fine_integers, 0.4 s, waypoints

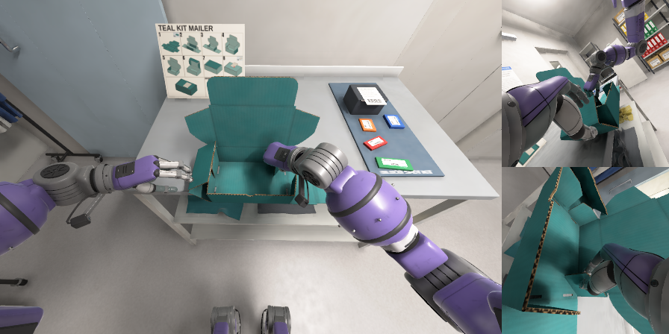R 488 -88 869, 45 -23 -86, 52 86 4, 0, tips 15 42 123, 20 53 125, 5 53 124, -12 52 121. L 389 184 921, 22 -60 -77, -21 74 -64, 51, tips 15 -14 124, 24 -80 126, 6 -80 125, -10 -40 66. Base. Head 0 54. Camera 150 0 1326, 58 0 -81, 0 -100 0
48807,-8779,86878,7132,25183,-1418,0,1529,4152,12344,2001,5321,12473,514,5298,12432,-1232,5237,12061,38937,18378,92061,-4191,27959,-10099,5122,1519,-1378,12421,2416,-8013,12565,628,-7987,12502,-1024,-4035,6603,0,0,0,7,9507

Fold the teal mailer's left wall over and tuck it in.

48779,-8903,86445,7162,25242,-1487,0,2390,7745,10244,1960,3109,11279,496,4396,12001,-1162,4651,11753,44582,17879,90138,-3760,26840,-12332,5154,1488,-1282,12489,2414,-8023,12562,633,-7998,12498,-1027,-4059,6656,-17,-12,1,29,9501
